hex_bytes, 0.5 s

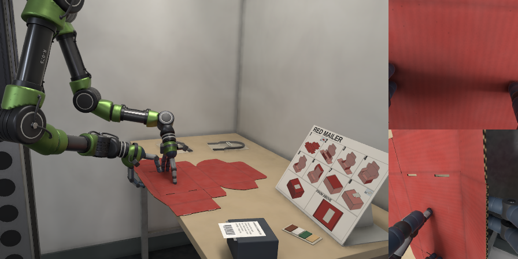R -158 482 1191, 53 82 22, -76 57 -31, 66, tips 0 -42 142, 12 41 143, -12 41 143. L -96 537 1360, 0 100 0, 35 0 -94, 126, tips 0 75 145, 12 -75 146, -12 -75 146. Base. Camera 553, 0 24 97, 100 -2 0

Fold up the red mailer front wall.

80165181880080080095C80080080080080F7FC8008008007FE7FF80C800800800117800800800800810801800800800800800800
